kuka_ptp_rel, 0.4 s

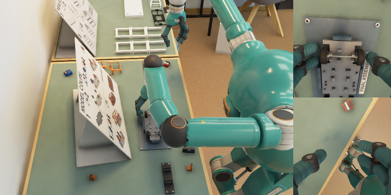R joints -8 112 69 120 -57 105 21, 337 -328 179, 0 0 -100, -87 -50 0, 45, tips 0 -32 145, 12 30 146, -12 30 146. L joints 119 33 -71 95 -85 94 -92, 452 -48 34, -1 0 -100, -100 0 1, 69, tips 0 44 145, 12 -43 146, -12 -43 146. Torso joints 374. Base. Camera 556 928 1002, -6 -74 -67, -100 8 1

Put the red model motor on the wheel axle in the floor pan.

R: PTP_REL {A1 -0.18, A2 -5.23, A3 -0.97, A4 2.82, A5 -2.71, A6 1.09, A7 -7.26}
R: GRIP(36.2)
R: SET_thumb({thumb_x 0.0, thumb_y 8.2, thumb_z -0.6})
R: SET_index({index_x 0.0, index_y -6.3, index_z -1.1})
R: SET_middle({middle_x 0.0, middle_y -6.3, middle_z -1.1})
L: PTP_REL {A1 2.20, A2 0.44, A3 1.62, A4 -0.79, A5 2.26, A6 2.14, A7 -0.24}
L: GRIP(69.1)
